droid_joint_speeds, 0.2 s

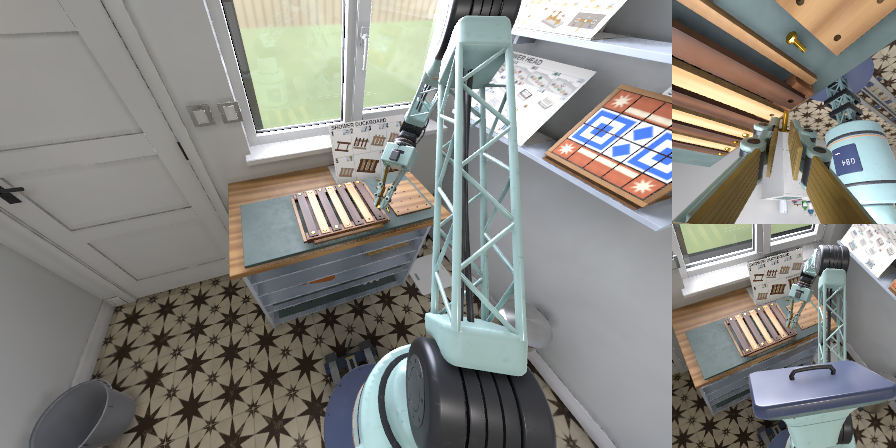R joints 27 54 87 16 81 24, 665 -216 114, -46 53 -71, -83 -55 12, 15. Torso joints 160. Camera 55 185 749, 64 -21 -74, -32 -95 0

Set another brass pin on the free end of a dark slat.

[-0.15, 0.45, -0.39, 0.19, 0.90, -0.46, 1.00, 0.000]
